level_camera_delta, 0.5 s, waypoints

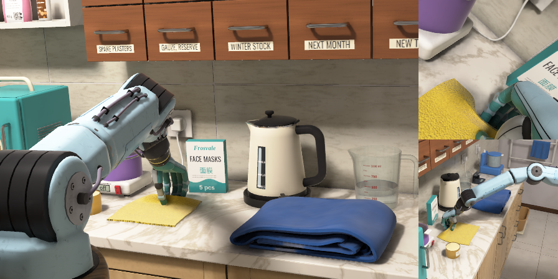R -149 545 1713, -1 100 -3, 35 4 94, 13, tips 16 35 122, 21 61 123, 4 65 124, -12 63 122, -28 65 109. Camera 561, -1 22 98, 100 6 0

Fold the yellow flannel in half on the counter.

R492458478500501500489t500506499i500495500m500494500r500495500l501495500
